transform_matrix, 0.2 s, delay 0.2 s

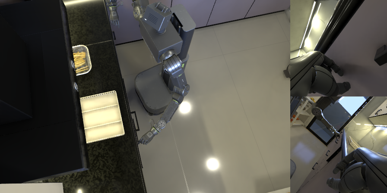R 202 -392 218, 9 33 -94, 25 91 34, 1, tips 19 27 105, 18 52 106, 4 29 64, -7 28 54, -17 30 50. L 438 491 82, 68 20 -71, -68 -20 -71, 4, tips 19 -26 104, 17 -57 107, 5 -29 64, -8 -28 55, -17 -30 49. Base. Camera 508 747 1847, -14 -30 -94, -90 44 -1
right matrix: -0.965 0.247 0.093 0.202 0.264 0.906 0.332 -0.392 -0.002 0.345 -0.939 0.218; gripper: 0.001; thumb: 0.019 0.027 0.105; index: 0.018 0.052 0.106; middle: 0.004 0.029 0.064; ring: -0.007 0.028 0.054; little: -0.017 0.030 0.050
left matrix: 0.286 -0.679 0.676 0.438 -0.958 -0.202 0.203 0.491 -0.001 -0.706 -0.708 0.082; gripper: 0.004; thumb: 0.019 -0.026 0.104; index: 0.017 -0.057 0.107; middle: 0.005 -0.029 0.064; ring: -0.008 -0.028 0.055; little: -0.017 -0.030 0.049
base: 0.000 0.000 0.000

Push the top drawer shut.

right matrix: -0.965 0.247 0.092 0.202 0.264 0.906 0.332 -0.391 -0.002 0.345 -0.939 0.218; ring: -0.007 0.028 0.055; little: -0.016 0.029 0.050
left matrix: 0.284 -0.679 0.677 0.436 -0.959 -0.201 0.201 0.490 0.000 -0.706 -0.708 0.088; gripper: 0.007; index: 0.016 -0.062 0.108
